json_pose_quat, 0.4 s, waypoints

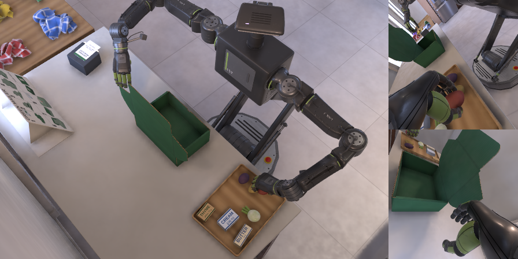R 412 -369 953, 6 6 -100, 62 78 8, 51, tips 15 14 124, 21 80 125, 4 80 125, -13 81 122, -28 82 110. L 323 388 854, 0 0 -100, 3 100 0, 34, tips 16 -22 124, 21 -71 126, 4 -72 126, -12 -68 121, -28 -68 109. Base. Camera 1019 652 2506, -36 -35 -87, -72 70 1
{"right": {"position": [0.412, -0.369, 0.953], "rotation": [0.016, 0.331, 0.943, 0.039], "gripper": 0.051, "thumb": [0.015, 0.014, 0.124], "index": [0.021, 0.080, 0.125], "middle": [0.004, 0.080, 0.125], "ring": [-0.013, 0.081, 0.122], "little": [-0.028, 0.082, 0.110]}, "left": {"position": [0.323, 0.388, 0.854], "rotation": [0.000, -0.015, -1.000, -0.001], "gripper": 0.034, "thumb": [0.016, -0.022, 0.124], "index": [0.021, -0.071, 0.126], "middle": [0.004, -0.072, 0.126], "ring": [-0.012, -0.068, 0.121], "little": [-0.028, -0.068, 0.109]}, "base": [0.000, 0.000, 0.000]}

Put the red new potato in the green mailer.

{"right": {"position": [0.413, -0.370, 0.953], "index": [0.021, 0.079, 0.125], "middle": [0.004, 0.079, 0.125]}, "left": {"position": [0.334, 0.244, 0.893], "rotation": [0.001, -0.016, -1.000, 0.001], "gripper": 0.020, "thumb": [0.015, -0.039, 0.120], "index": [0.021, -0.060, 0.123], "middle": [0.004, -0.067, 0.124], "ring": [-0.012, -0.066, 0.121]}}
